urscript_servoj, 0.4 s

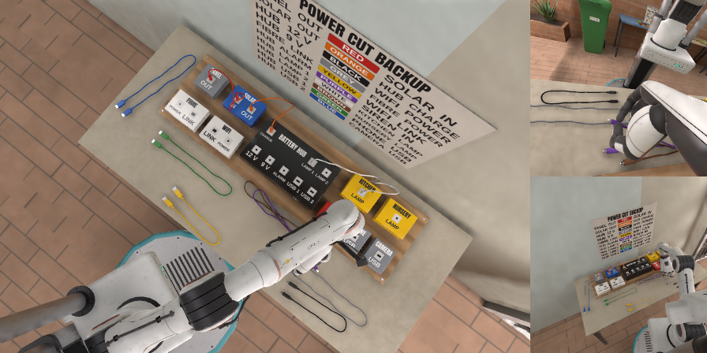R joints 2 50 72 -158 -110 46, 609 -120 52, 7 -30 -95, -100 4 -9, 0, tips 24 53 155, 26 79 157, 9 63 91, -14 61 81, -31 59 73. Torso joints 487. Base. Camera 529 49 1277, 7 13 -99, 86 -51 0
servoj([0.0431, 0.8801, 1.2599, -2.7588, -1.9251, 0.7968])
rq_move(255)
set_thumb([0.024, 0.053, 0.155])
set_index([0.026, 0.079, 0.157])
set_middle([0.009, 0.063, 0.091])
set_ring([-0.014, 0.061, 0.081])
set_little([-0.031, 0.059, 0.073])
set_torso([0.487])
set_base([0.000, 0.000, 0.0000])

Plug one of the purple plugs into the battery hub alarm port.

servoj([0.0433, 0.8807, 1.2554, -2.7545, -1.9332, 0.8011])
set_thumb([0.025, 0.057, 0.153])
set_index([0.026, 0.074, 0.155])
set_ring([-0.014, 0.061, 0.080])
set_little([-0.030, 0.059, 0.073])
